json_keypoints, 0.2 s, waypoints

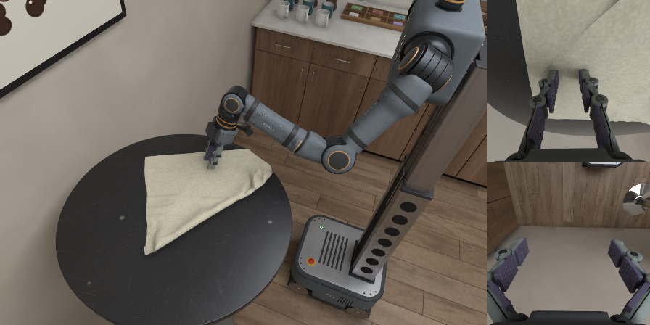R 402 -338 1417, 0 0 -100, 0 100 0, 106. L 572 401 1103, 25 23 -94, -67 74 0, 29. Camera 223 1088 1908, 22 -65 -73, -93 -38 5
{"right": {"points": [402.4, -337.7, 1537.1, 402.2, -400.7, 1417.1, 402.2, -274.8, 1417.0]}, "left": {"points": [542.0, 373.8, 1215.8, 555.0, 419.6, 1103.0, 588.1, 383.3, 1102.8]}}

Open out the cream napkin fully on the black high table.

{"right": {"points": [402.0, -336.7, 1537.4, 402.0, -399.9, 1417.4, 401.9, -273.9, 1417.3]}, "left": {"points": [541.3, 375.3, 1215.8, 557.6, 417.8, 1103.0, 584.1, 388.8, 1102.8]}}
